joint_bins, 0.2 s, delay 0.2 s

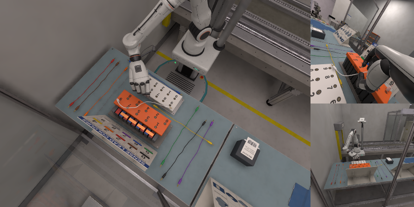R joints 33 16 117 -83 -77 82, 587 -56 171, 24 39 -89, 68 59 44, 13, tips 24 43 154, 25 91 157, 9 62 105, -14 57 94, -30 55 84. Torso joints 525. Base. Camera 942 165 1113, -32 -14 -94, -54 84 5

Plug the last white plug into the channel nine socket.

116 117 144 121 157 161 23 128 128 128 128 128 128 128 128 128 128 128 128 128 128 128 128 128 128 128
